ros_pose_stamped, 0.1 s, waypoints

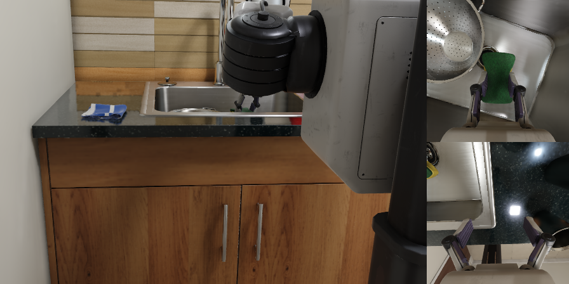R 660 -97 259, 0 0 -100, 0 -100 0, 96. L 782 132 128, 40 11 -91, 27 -96 0, 38. Camera -614 392 469, 95 -11 -30, -11 -99 3
right_pose: {position: {x: 0.6603, y: -0.0975, z: 0.2593}, orientation: {x: 1.000, y: 0.000, z: -0.001, w: 0.000}}
right_gripper: {position: 0.0960}
left_pose: {position: {x: 0.7816, y: 0.1323, z: 0.1279}, orientation: {x: -0.968, y: -0.134, z: -0.209, w: 0.028}}
left_gripper: {position: 0.0376}

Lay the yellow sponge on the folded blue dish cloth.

right_pose: {position: {x: 0.6603, y: -0.0975, z: 0.2596}, orientation: {x: 1.000, y: 0.000, z: 0.000, w: 0.000}}
left_pose: {position: {x: 0.7772, y: 0.1415, z: 0.1868}, orientation: {x: -0.969, y: -0.133, z: -0.207, w: 0.030}}
left_gripper: {position: 0.0357}
